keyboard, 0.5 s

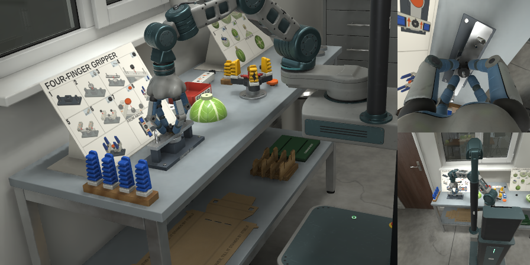R -135 620 1500, 0 100 0, 61 0 -79, 35, tips 0 -27 157, 26 0 157, 0 26 157, -27 0 157. Base. Camera 706, -3 40 92, 100 9 0

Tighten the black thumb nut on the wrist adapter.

> q48 x8 thumb 0 4 0 index -4 0 0 middle 0 -4 0 ring 5 0 0
